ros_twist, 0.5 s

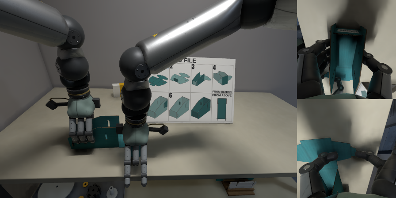R 446 71 8, 3 -1 -100, -97 22 -3, 36, tips 0 -27 129, 23 103 129, 0 26 131, -23 102 129. L 542 220 55, -1 0 -100, 98 -19 0, 59, tips 0 38 144, 23 -38 147, 0 -38 147, -23 -39 147. Base. Camera 149 141 409, 81 -28 -52, -30 -95 6

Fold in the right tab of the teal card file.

right_twist: {linear: {x: 0.007, y: -0.001, z: 0.008}, angular: {x: 0.00, y: 0.00, z: 0.00}}
right_gripper: {position: 0.032}
right_thumb: {thumb_x: 0.000, thumb_y: 0.000, thumb_z: 0.000}
right_index: {index_x: 0.000, index_y: 0.000, index_z: 0.000}
right_middle: {middle_x: 0.000, middle_y: 0.000, middle_z: 0.000}
right_ring: {ring_x: 0.000, ring_y: 0.000, ring_z: 0.000}
left_twist: {linear: {x: 0.000, y: 0.000, z: 0.000}, angular: {x: 0.00, y: 0.00, z: 0.00}}
left_gripper: {position: 0.044}
left_thumb: {thumb_x: 0.000, thumb_y: 0.000, thumb_z: 0.000}
left_index: {index_x: 0.000, index_y: 0.000, index_z: 0.000}
left_middle: {middle_x: 0.000, middle_y: 0.000, middle_z: 0.000}
left_ring: {ring_x: 0.000, ring_y: 0.000, ring_z: 0.000}
cmd_vel: {linear: {x: 0.000, y: 0.000}, angular: {z: 0.000}}
